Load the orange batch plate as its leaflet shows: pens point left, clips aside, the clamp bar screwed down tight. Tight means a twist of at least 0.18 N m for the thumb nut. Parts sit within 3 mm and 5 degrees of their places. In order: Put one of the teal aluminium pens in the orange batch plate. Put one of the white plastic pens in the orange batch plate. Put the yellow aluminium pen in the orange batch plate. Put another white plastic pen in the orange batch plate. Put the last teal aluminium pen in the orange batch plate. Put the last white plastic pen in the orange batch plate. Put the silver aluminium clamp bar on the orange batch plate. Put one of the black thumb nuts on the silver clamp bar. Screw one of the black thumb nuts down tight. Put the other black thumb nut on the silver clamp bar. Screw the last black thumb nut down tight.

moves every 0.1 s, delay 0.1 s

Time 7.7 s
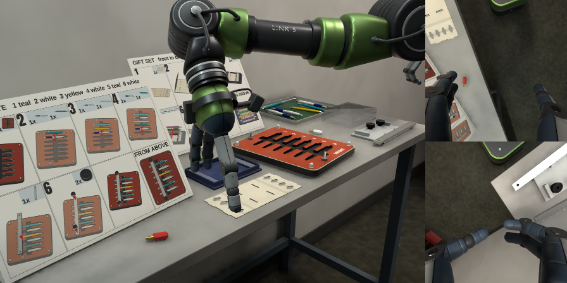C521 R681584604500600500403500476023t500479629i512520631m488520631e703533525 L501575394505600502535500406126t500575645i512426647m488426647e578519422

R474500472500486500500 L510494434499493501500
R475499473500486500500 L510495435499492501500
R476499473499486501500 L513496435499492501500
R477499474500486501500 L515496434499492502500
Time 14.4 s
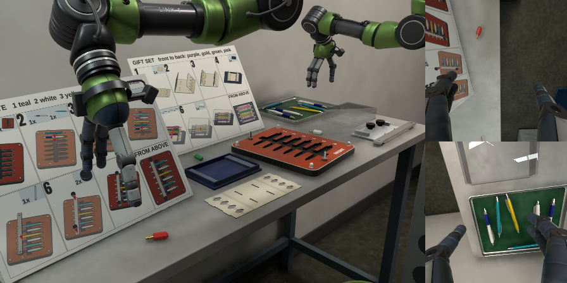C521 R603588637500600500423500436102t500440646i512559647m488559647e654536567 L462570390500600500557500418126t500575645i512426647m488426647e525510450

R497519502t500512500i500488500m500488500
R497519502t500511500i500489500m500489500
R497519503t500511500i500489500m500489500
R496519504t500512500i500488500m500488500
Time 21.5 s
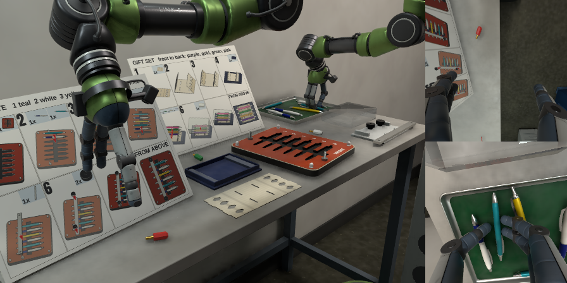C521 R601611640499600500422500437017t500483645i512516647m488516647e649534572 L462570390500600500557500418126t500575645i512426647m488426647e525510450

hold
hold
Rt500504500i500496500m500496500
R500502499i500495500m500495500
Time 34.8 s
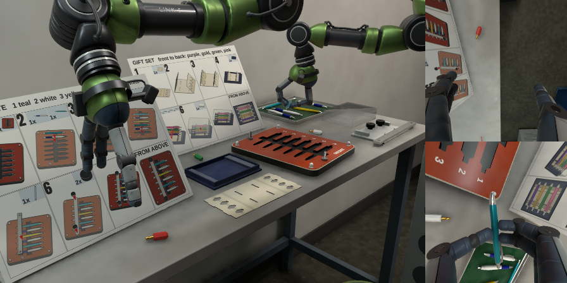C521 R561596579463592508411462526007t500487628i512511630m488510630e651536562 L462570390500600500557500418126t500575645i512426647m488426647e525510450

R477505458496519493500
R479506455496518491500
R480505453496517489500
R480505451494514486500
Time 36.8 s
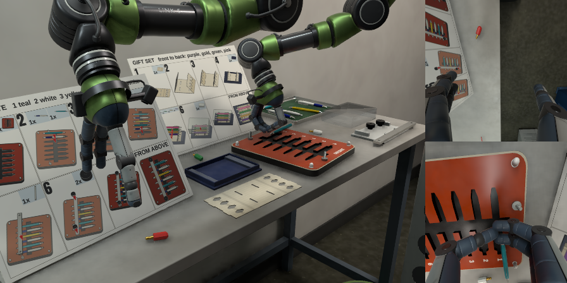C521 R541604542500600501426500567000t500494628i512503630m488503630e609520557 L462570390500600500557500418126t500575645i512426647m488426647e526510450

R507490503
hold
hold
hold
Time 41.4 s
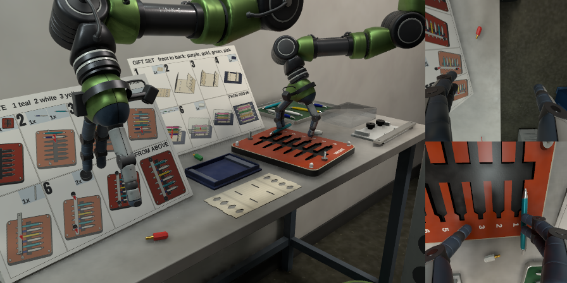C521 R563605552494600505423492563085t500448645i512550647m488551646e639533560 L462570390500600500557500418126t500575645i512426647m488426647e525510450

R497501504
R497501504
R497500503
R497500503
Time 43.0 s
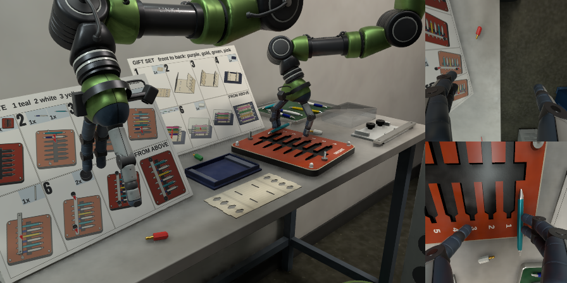C521 R560605554494600505423493564085t500448645i512551647m488551646e636532560 L462570390500600500557500418126t500575645i512426647m488426647e525510450

R501493500
hold
hold
hold
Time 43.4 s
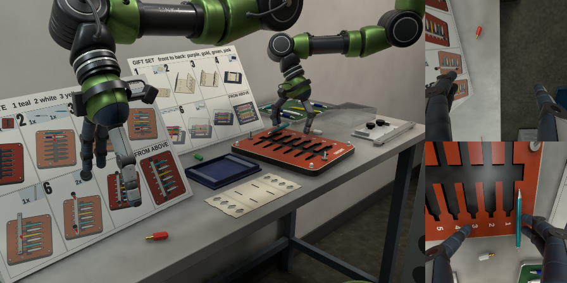C521 R561603554494600505423493564085t500448645i512550647m488551646e636533560 L462570390500600500557500418126t500575645i512426647m488426647e525510450

hold
R500499501t500508497i500492497m500491497
R498499503500501500500t500512492i500488493m500488493
R495499505t500513490i500487490m500487490
R493499506500502500500t500514487i500487487m500487487
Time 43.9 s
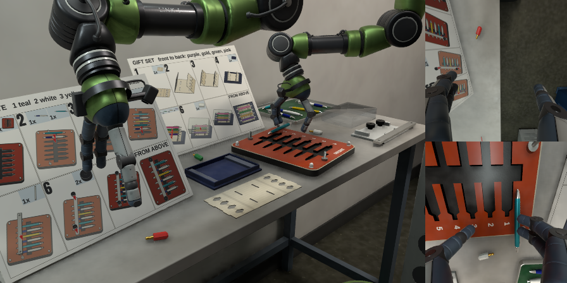C521 R560603555494600505423493564066t500458641i512541642m488541642e636532560 L462570390500600500557500418126t500575645i512426647m488426647e525510450

R491499508t500512490i500489490m500489490
R490498508t500511494i500490494m500490494
R490498509500501500500t500509498i500491498m500491498
R491499509501502500500t500508500i500492500m500492500
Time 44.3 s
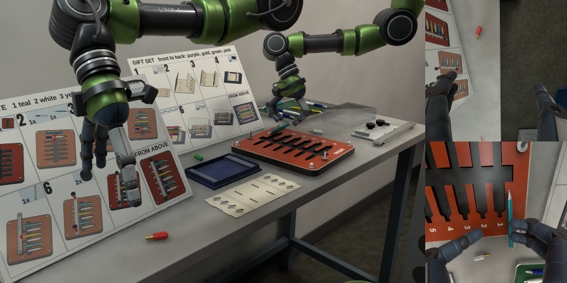C521 R557603557495600505424493565038t500472630i512527631m488527631e633532561 L462570390500600500557500418126t500575645i512426647m488426647e525510450

R492499508t500504498i500497499m500497499
R493500508t500503500i500497500m500497500
R493503507500501501500t500503499i500498499m500498499
R494506506t500508497i500494498m500494498
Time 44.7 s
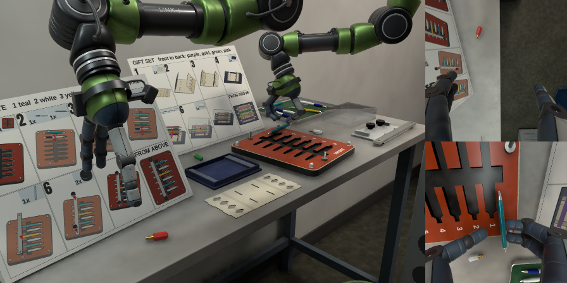C521 R554603560495600505425493566026t500478629i512522631m488521630e629530562 L462570390500600500557500418126t500575645i512426647m488426647e525510450

R494507505t500501500i500499500m500499500
R496505503t500504498i500496499m500496499
R498503502t500498502i500499501m500499501
Rt500502500i500498500m500499500
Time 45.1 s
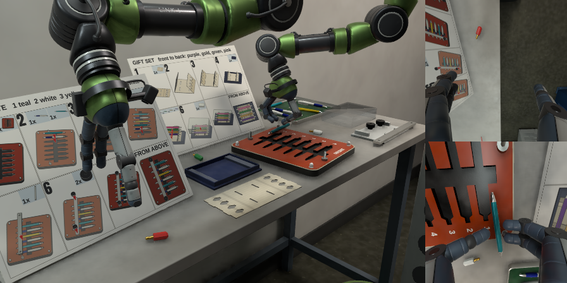C521 R552605561494600505426492567018t500483627i512518630m488518629e627529562 L462570390500600500557500418126t500575645i512426647m488426647e526510450

Rt500498502i500501501m500501501
Ri500500501m500500501
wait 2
R500503500500498500500
R499507501500496499500
R499510501
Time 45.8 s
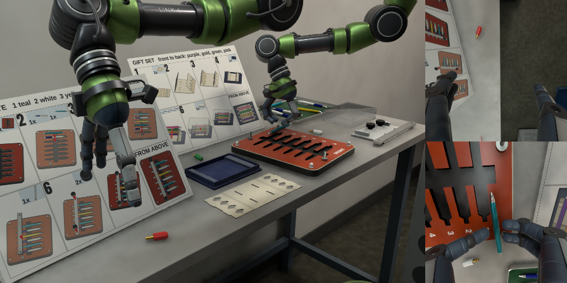C521 R552605561494600505426492566019t500481629i512517631m488518631e626529563 L462570390500600500557500418126t500575645i512426647m488426647e526510450

R500510500
R502510500
R502509500
R502508501
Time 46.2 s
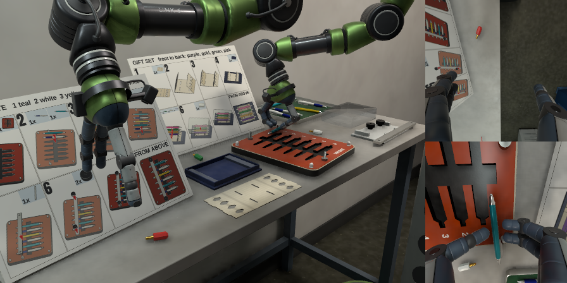C521 R551609561495600505423493564019t500481629i512517631m488517631e624528563 L462570390500600500557500418126t500575645i512426647m488426647e525510450

R502506501
R502504501
hold
Rt500500501
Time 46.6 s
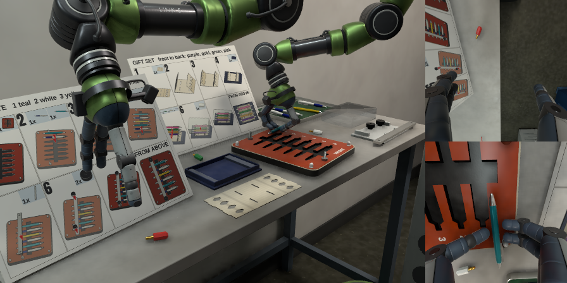C521 R551611562495600505423493564019t500482629i512517631m488517631e623528563 L462570390500600500557500418126t500575645i512426647m488426647e526510450

hold
hold
Rt500504501i500495500m500495500
R501502501500500501500
Ri500495500m500495500
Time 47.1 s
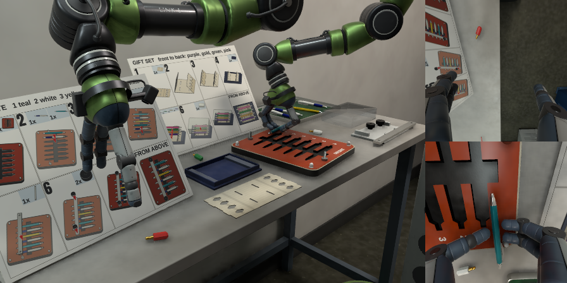C521 R551611561495600505423493564015t500483628i512515631m488516631e623528563 L462570390500600500557500418126t500575645i512426647m488426647e525510450

Rt500498501i500495500m500495500
Ri500495500m500495500
Ri500494500m500495500
Ri500494500m500499500
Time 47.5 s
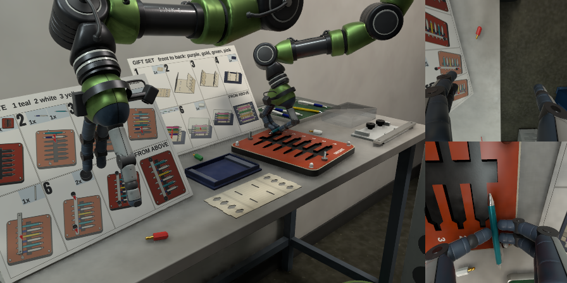C521 R551611562495600505423493564008t500485628i512510631m488510631e623528563 L462570390500600500557500418126t500575645i512426647m488426647e525510450

R502501500t500500501i500499499m500499499
Rt500503499i500499498m500499498
Ri500500498
Rt500503500i500499499m500498499
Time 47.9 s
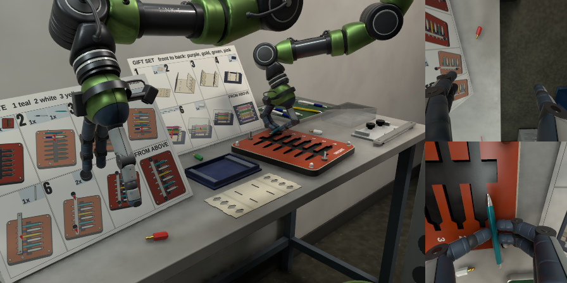C521 R551611562495600505423493564007t500485628i512508631m488509630e623528563 L462570390500600500557500418126t500575645i512426647m488426647e525510450

Rt500502500
Ri500498499
R501500500t500501500
R502498500i500499499
R502495500t500500501m500499500
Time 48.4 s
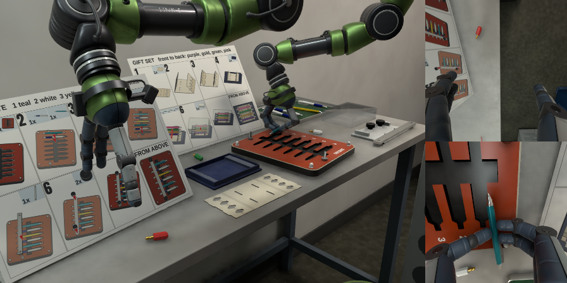C521 R551611562495600505423493564007t500485628i512509631m488509630e623528563 L462570390500600500557500418126t500575645i512426647m488426647e525510450

R502492500i500499500
R500491498t500501500
R498492493500501500500
R493493486500502500500m500499500
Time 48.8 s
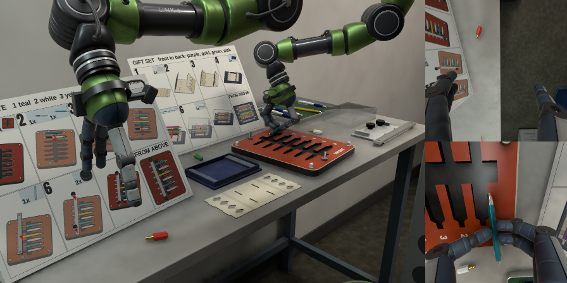C521 R551609562494600505423493564006t500485629i512508630m488509630e624528563 L462570390500600500557500418126t500575645i512426647m488426647e525510450

R488494478500503500500t500502501i500497500m500497500
R483495472500503500500t500504501i500496500m500496500
R482497469500503500500
R482499468500504500500t500505500
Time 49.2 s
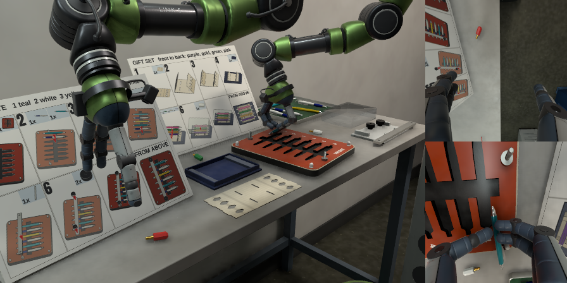C521 R548607556495600505425493566002t500487629i512506631m488506630e621527561 L462570390500600500557500418126t500575645i512426647m488426647e525510450

R483502467t500505500
R484505470499504501500t500505500
R487506475t500501499i500499500m500499500
R491505482t500500499
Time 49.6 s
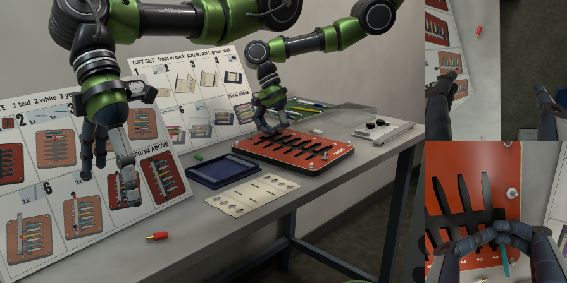C521 R542608546495600505427493568000t500493630i512504630m488505630e614523558 L462570390500600500557500418126t500575645i512426647m488426647e526510450

R496503490500501500500
R499501495m500499500
hold
hold
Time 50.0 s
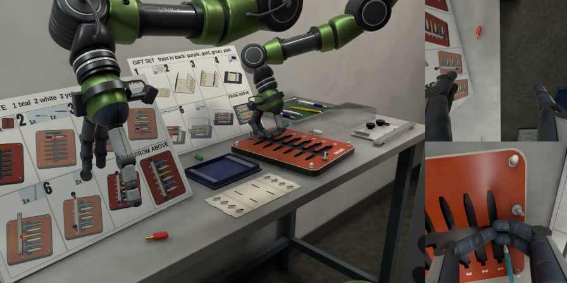C521 R539610542495600505429493570000t500492629i512504630m488504630e610521556 L462570390500600500557500418126t500575645i512426647m488426647e526510450

hold
R502496503
R504492506t500498500i500503500m500503500
R509490512500499500500t500493500i500509500m500509500
R514490517500498500500t500490500i500513500m500513500
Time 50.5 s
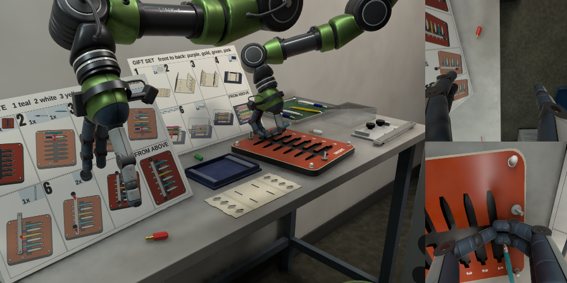C521 R539609542495600505429493570000t500492629i512504630m488504630e611521556 L462570390500600500557500418126t500575645i512426647m488426647e526510450

R517493522499496500500i500511500m500511500
R518495525499495500500
R519498527499495499500
R519499527500495499500
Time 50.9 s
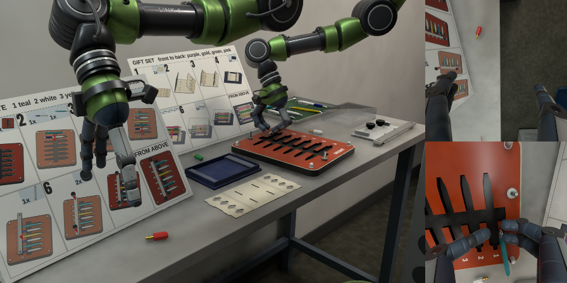C521 R543606548495600504427493568017t500482629i512516630m488516630e617525559 L462570390500600500557500418126t500575645i512426647m488426647e526510450

R518500527500495499500i500501500
R517501526500495499500
R515502523
R513504518
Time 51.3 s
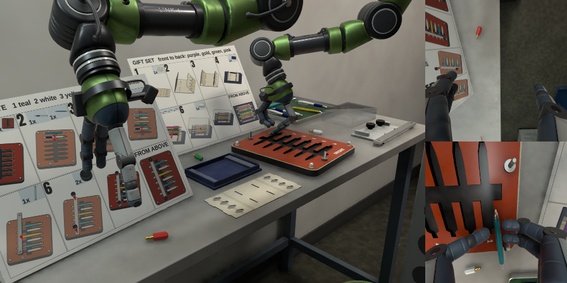C521 R549606556495600503423494563018t500482629i512517630m488517630e622527561 L462570390500600500557500418126t500575645i512426647m488426647e526510450

R509503511
R505502505
hold
hold
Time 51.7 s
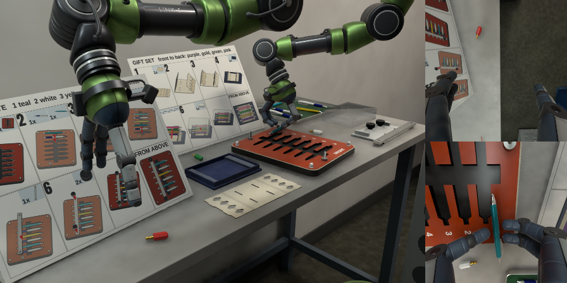C521 R552607561496600503422495562018t500482629i512517630m488517630e624528563 L462570390500600500557500418126t500575645i512426647m488426647e526510450

hold
R501502501
R501504501
R500507501
R501507500
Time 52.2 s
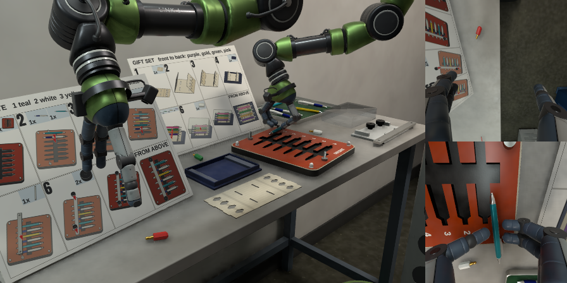C521 R552608561496600503422495562018t500482629i512517630m488517630e623528563 L462570390500600500557500418126t500575645i512426647m488426647e526510450

R501507500
R502506500
hold
hold
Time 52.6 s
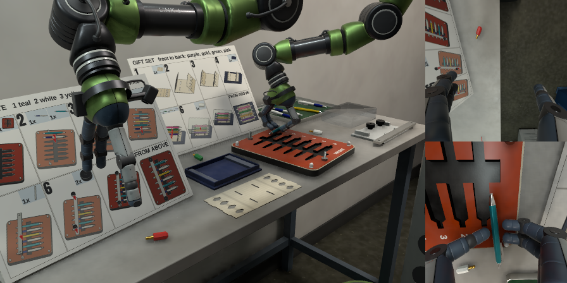C521 R552611561496600503422495562018t500482629i512517630m488517630e622527563 L462570390500600500557500418126t500575645i512426647m488426647e526510450

Rt500499501
hold
hold
Rt500503501i500495500m500495500
Rt500504501
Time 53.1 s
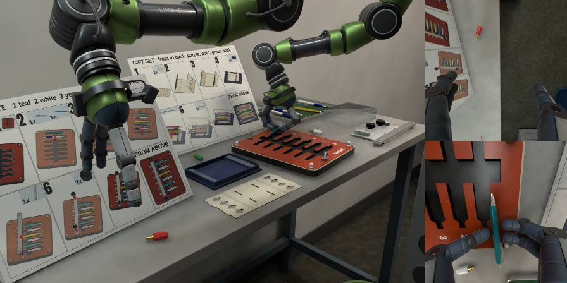C521 R552611561496600503422495562018t500482628i512517630m488517630e622527563 L462570390500600500557500418126t500575645i512426647m488426647e525510450

Ri500495500
Rt500504501i500495500m500495500
Rt500499501i500495500m500495500
Ri500495500
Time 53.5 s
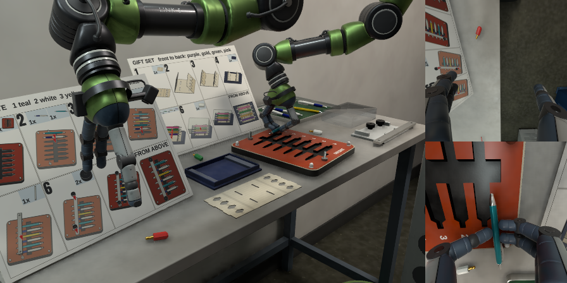C521 R552611561496600503422495562008t500486629i512512631m488511630e622527563 L462570390500600500557500418126t500575645i512426647m488426647e525510450

Rt500502499i500499499m500499499
Rt500504499
Rt500505498i500499499m500499499
Rt500504499
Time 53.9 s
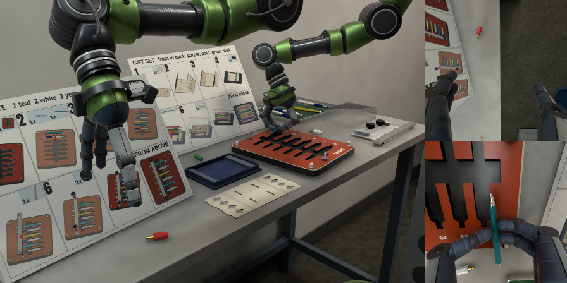C521 R552611561496600503422495562007t500487629i512511630m488510630e622527563 L462570390500600500557500418126t500575645i512426647m488426647e525510450

Ri500498499
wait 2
R501499500
R501497500
R501494500
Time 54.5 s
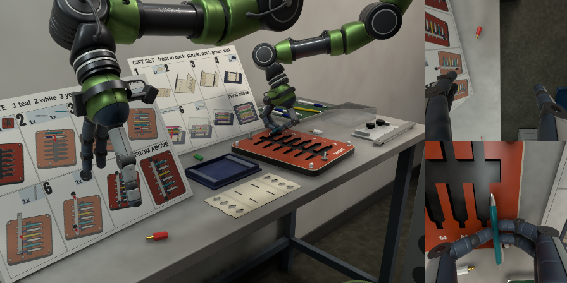C521 R552611561496600503422495562006t500487628i512511631m488511630e622527563 L462570390500600500557500418126t500575645i512426647m488426647e525510450

R502491500
R502491500i500497499m500498499
R502493500t500502499m500498499
Rt500502499i500498499m500498499
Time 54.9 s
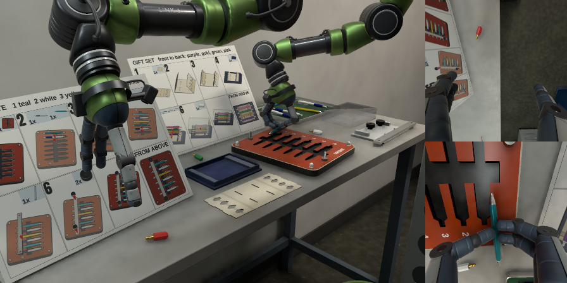C521 R552609561496600503422495562002t500490628i512509630m488509630e623528563 L462570390500600500557500418126t500575645i512426647m488426647e525510450

Rt500501502i500498501m500498501
Rt500502502i500497501m500497501
Rt500503502i500497501m500496501
Rt500501500i500499500m500499500
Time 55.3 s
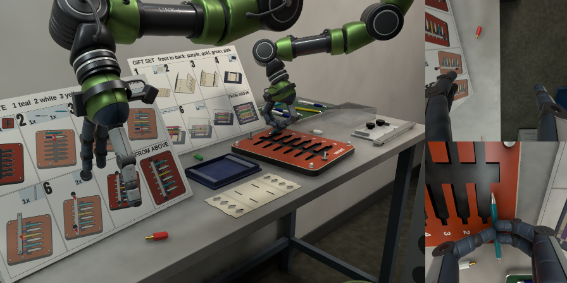C521 R552608561496600503422495562000t500492629i512506630m488506630e624528563 L462570390500600500557500418126t500575645i512426647m488426647e526510450

Rt500505497i500496498m500497498
Rt500506496i500495498m500496498
R502499500498500498500t500502498i500500499m500500499
R501498500496500496500t500492501i500508501m500508501
R501498500496500496500t500488502i500510501m500510501
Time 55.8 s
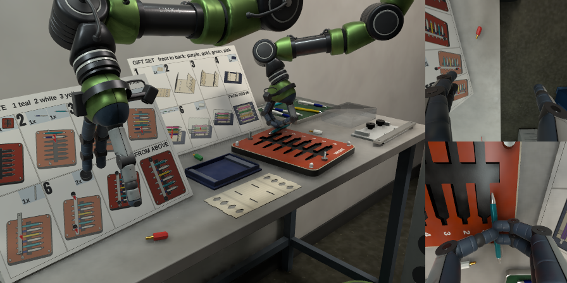C521 R552608561496600503422495562000t500495628i512504630m488504629e623528563 L462570390500600500557500418126t500575645i512426647m488426647e526510450

R500499500t500488502i500512501m500512501
R502503500
R502506499
R502507499
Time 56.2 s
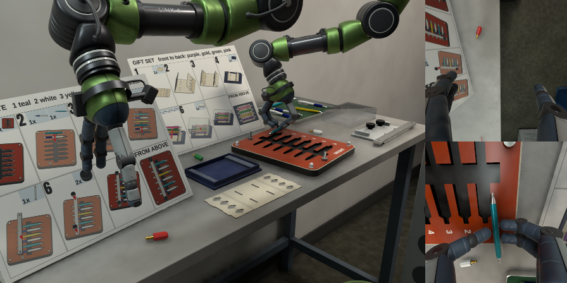C521 R552608561500600500422500562016t500483630i512515630m488516630e621527564 L462570390500600500557500418126t500575645i512426647m488426647e526510450

R501507500
R500506500
R501505500
R501503500
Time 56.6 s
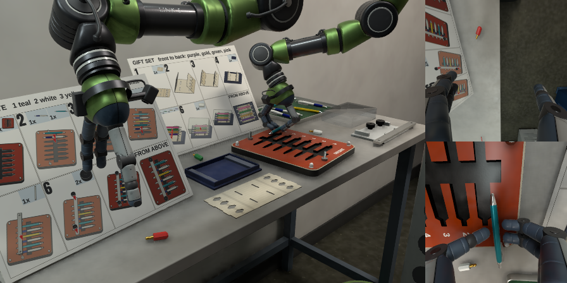C521 R552610561500600500422500562019t500482630i512517631m488517631e620526564 L462570390500600500557500418126t500575645i512426647m488426647e526510450

hold
hold
hold
Rt500504500i500495500m500495500
hold
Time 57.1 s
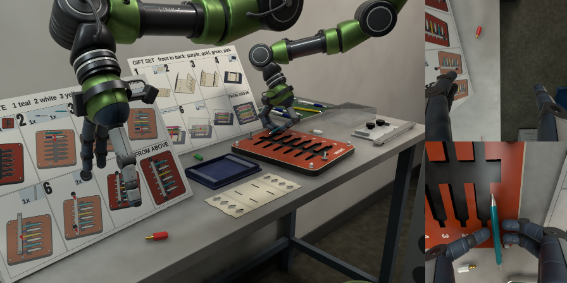C521 R552611561500600500422500562018t500482629i512517631m488517631e619526564 L462570390500600500557500418126t500575645i512426647m488426647e525510450

Ri500495500m500495500
Rt500504501i500495500m500495500
Rt500499501i500495500m500495500
Ri500495500m500495500
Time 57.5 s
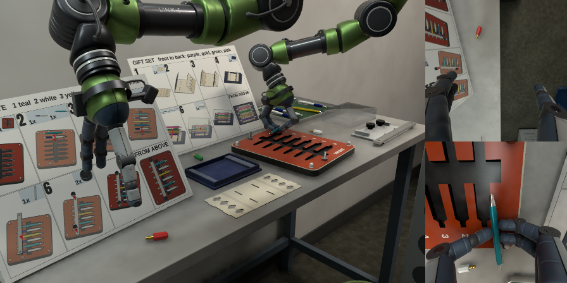C521 R552611561500600500422500562008t500486629i512511631m488512631e619526564 L462570390500600500557500418126t500575645i512426647m488426647e525510450

Rt500501499i500499499m500499499
Rt500504498i500499498m500499498
hold
Rt500504499m500499499
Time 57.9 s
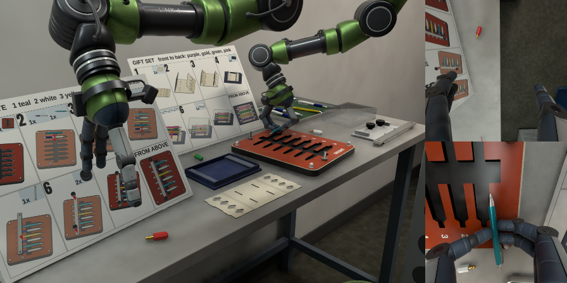C521 R551611561500600500422500562007t500486628i512510630m488510630e619526564 L462570390500600500557500418126t500575645i512426647m488426647e525510450

hold
hold
R501499500
R500497500
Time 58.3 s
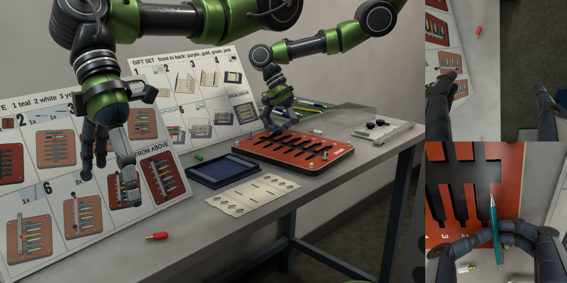C521 R552611561500600500422500562007t500487628i512510630m488511630e619526564 L462570390500600500557500418126t500575645i512426647m488426647e526510450

R498496497
R495497493500501500500
R491498488500502500500
R487500483500503500500i500498499m500498499
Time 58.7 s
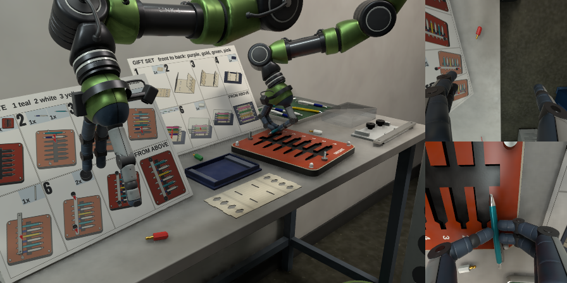C521 R550610560500600500422500563005t500488628i512510630m488510630e619525564 L462570390500600500557500418126t500575645i512426647m488426647e525510450

R484500480500503500500
R483500478500503500500
R481499477500503500500
R481499478500503500500i500498500
